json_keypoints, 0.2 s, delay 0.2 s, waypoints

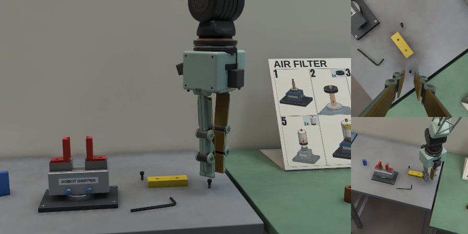R 385 -596 58, 0 0 -100, -72 -70 0, 30. Camera 597 257 336, -15 -97 -20, -99 15 0
{"arm": {"points": [384.3, -596.4, 178.4, 402.6, -579.1, 58.5, 366.9, -613.6, 58.3]}}

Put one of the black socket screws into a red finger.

{"arm": {"points": [383.9, -598.1, 164.0, 400.7, -582.3, 44.1, 368.0, -613.9, 44.0]}}
